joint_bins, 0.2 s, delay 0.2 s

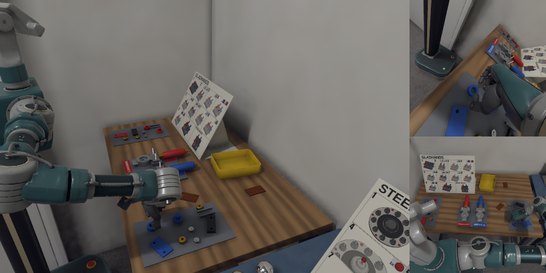R joints 69 107 -88 99 131 -78 -104, 277 -459 910, 0 0 -100, 7 100 0, 16, tips 17 25 107, 17 69 107, 6 43 74, -9 40 66, -21 39 60. Torso joints 678. Base. Camera 51 -1087 1530, 49 74 -46, 83 -56 -1

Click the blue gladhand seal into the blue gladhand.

128 127 127 128 128 129 127 48 128 126 128 128 130 128 128 128 128 128 128 128 128 128 128 128 128 128 128
